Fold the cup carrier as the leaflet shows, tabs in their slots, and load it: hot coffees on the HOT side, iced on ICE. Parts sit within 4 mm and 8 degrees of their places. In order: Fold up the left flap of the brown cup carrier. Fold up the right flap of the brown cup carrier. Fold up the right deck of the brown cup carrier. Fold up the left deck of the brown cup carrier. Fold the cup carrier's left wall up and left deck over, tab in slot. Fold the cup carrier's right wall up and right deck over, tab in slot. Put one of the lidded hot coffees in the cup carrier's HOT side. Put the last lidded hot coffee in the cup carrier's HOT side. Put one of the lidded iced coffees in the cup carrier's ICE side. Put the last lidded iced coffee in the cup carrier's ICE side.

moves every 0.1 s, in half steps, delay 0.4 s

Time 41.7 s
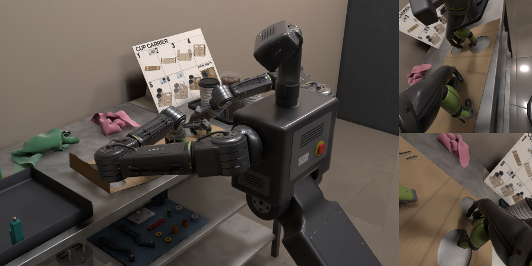C526 R499711675502600502431500572020t516522607i518569608m506544565r491540558l479540553e584655691 L482710633499600500498500400030t516484607i516422608m506456574r490459566l479461560e441664544

R467436469523498476500t502513495r500501499l500501499
R462442462523498476500 Lt500501500
R460452458520498477500e407454457
R462466462517498480500e419446453 Li500501501
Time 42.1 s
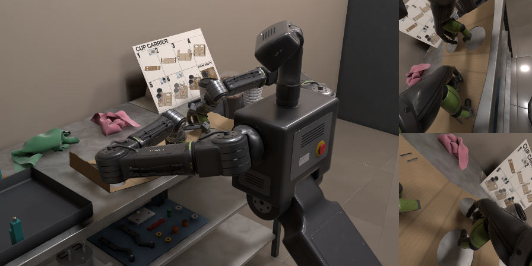C526 R498702673512599512431500572021t516522607i517570608m506545563r490541557l478541552e577650690 L482711634499600500498500400029t516483607i516422607m506456574r490459566l479461560e442665544

R483488481508500491500e462464473
R507512504495500504500
R525532524485498514500
R535546532479498520500
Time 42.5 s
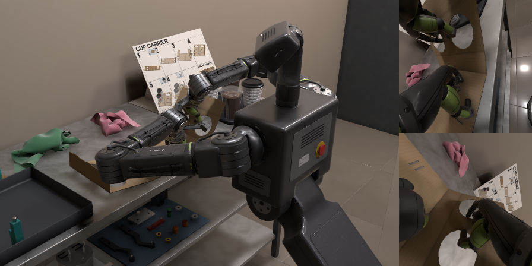C526 R491690667528592528431500572020t516523607i517570608m506545562r490542556l478542551e558640683 L482711634499600500498500400029t516484607i516422607m506456574r490459566l479461560e442665544

R532550528478498522500
R526546522480498518500 Lt500501501
R515528511e542532515
R506510501496500502500
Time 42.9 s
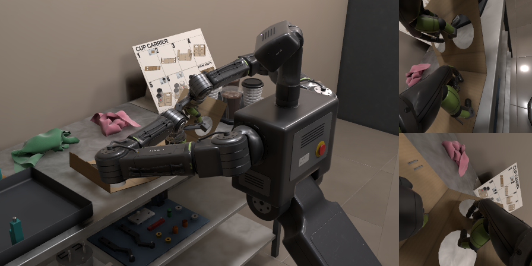C526 R492692668526593526431499572020t515523607i517570608m506545562r490542556l478542551e559637683 L482711634499600500498500400029t516484607i516422607m506456574r490459566l479461560e442665544

R501502498 Li500500501
hold
Rt501510497i501489496r500501500 Lt501502500
Rt500503499i500496499
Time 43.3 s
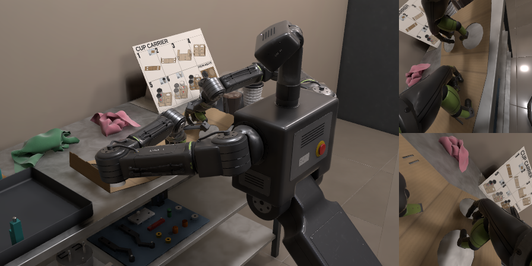C526 R497700673514598514430500572020t516522607i518570608m506545562r490542556l478542551e573645689 L482711634499600500498500400029t516484607i516422607m506456574r490459566l479461560e442665544

Rt500499500i500501500r500499500
Rt500496500i500503500r500499500
R501498498t499494501i500505500
Rt499490504i498512504m500499505r500499504l500498504
Rm500499506l500499503 Li500499501
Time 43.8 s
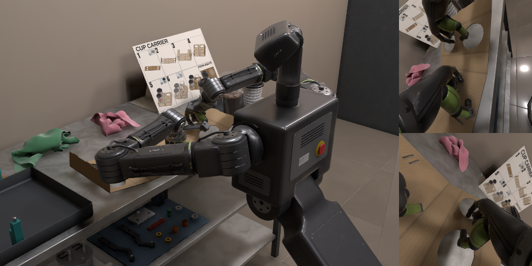C526 R497701673514598513430500572020t516522607i517570608m506545562r490543556l478542551e573646689 L482711634499600500498500400030t516484607i516423607m506456574r490459566l479461560e442665544

Ri498506503m500501507r500499507l501498506
R502494501500498500500t500499501m500500506
R507472500499490502500m500500505r500500504l500500503
R516450500498480503500m500499504r500500502l500500502
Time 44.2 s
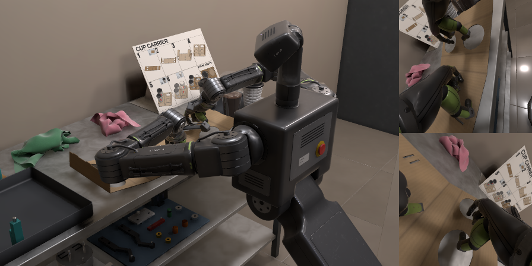C526 R497701673514598513430500572029t515516609i517575609m506545563r490541557l478541551e573646689 L482711634499600500498500400030t516484607i516423607m506456574r490459566l479461560e442665544

R528454500495466504500r500500502l500500502 Li499499501
R536470498493454505500l501499502 Lt500501501
R539480500494450506500
R539486500493450508500
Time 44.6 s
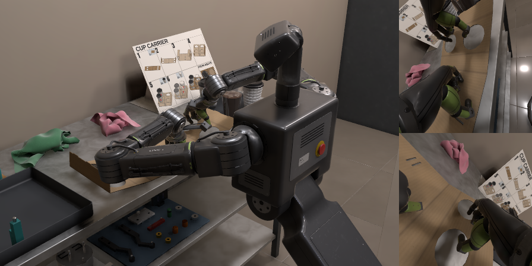C526 R498697673512598513427500568036t515512611i515582612m506544573r490540564l478540557e575645689 L482711634499600500498500400030t516484607i516423607m506456574r490459566l479461560e442665544

R540490498492450507500
R540494498493450505500e586506488
R539496500493448505500
R537498501492448507500 Li500498501
